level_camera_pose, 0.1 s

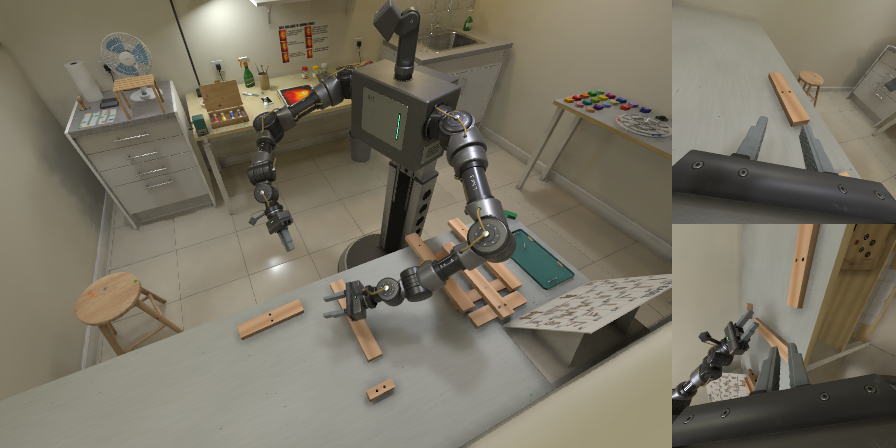R -180 830 676, 40 57 -72, -56 77 30, 12. L -44 878 471, -91 41 0, 0 -1 100, 46. Base. Camera 975, -1 73 69, 100 2 0
R455707419540557428444577530012 L489720368409541500500499600046 B500500500

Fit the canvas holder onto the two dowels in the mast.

R455707419540557428444577530013 L499720355414550492490498599046
